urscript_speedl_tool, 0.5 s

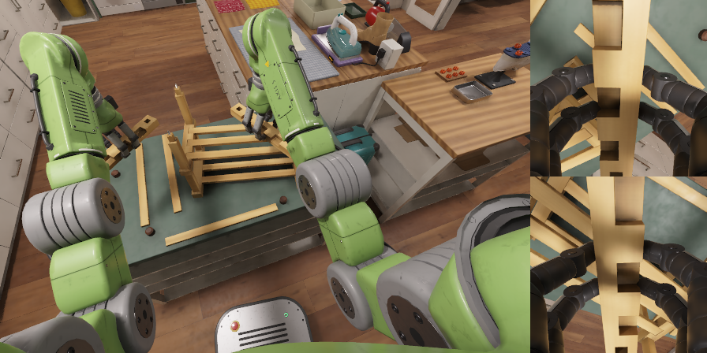R -2 483 477, -3 100 2, -68 -1 -73, 29, tips 18 -22 146, 18 23 146, -18 23 146, -18 -22 145. L -393 496 422, -2 100 0, -88 -2 47, 29, tips 18 22 145, 18 -23 146, -18 -23 145, -18 22 145. Base. Camera 796, 0 84 55, 100 0 0

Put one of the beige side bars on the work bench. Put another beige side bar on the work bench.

speedl(in_tool([0.019, 0.169, 0.169, 0.01, 0.03, -0.67]), a=5) # right
rq_move(226) # right
set_thumb([0.000, 0.000, 0.000]) # right
set_index([0.000, 0.000, 0.000]) # right
set_middle([0.000, 0.000, 0.000]) # right
set_ring([0.000, 0.000, 0.000]) # right
speedl(in_tool([0.156, -0.028, 0.158, 0.00, -0.02, 0.45]), a=5) # left
rq_move(226) # left
set_thumb([0.000, 0.000, 0.000]) # left
set_index([0.000, 0.000, 0.000]) # left
set_middle([0.000, 0.000, 0.000]) # left
set_ring([0.000, 0.000, 0.000]) # left
set_base([0.000, 0.000, 0.000])
